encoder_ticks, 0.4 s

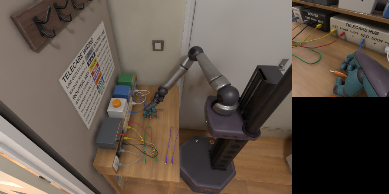R joints 60 76 43 98 23 14 -71, 525 -48 798, -11 50 -86, 98 21 0, 11, tips 17 28 106, 17 65 108, 7 44 74, -10 41 66, -21 39 59. Torso joints 731. Base. Camera 394 685 1845, 14 -67 -73, -99 -13 -6
2734,2918,2534,3168,2309,2207,1242,11,17,28,106,17,65,108,7,44,74,-10,41,66,-21,39,59,731,0,0,2048

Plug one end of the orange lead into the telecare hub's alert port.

2734,2918,2534,3168,2309,2207,1242,5,17,31,106,18,56,108,6,44,74,-10,40,65,-21,40,59,731,0,0,2048
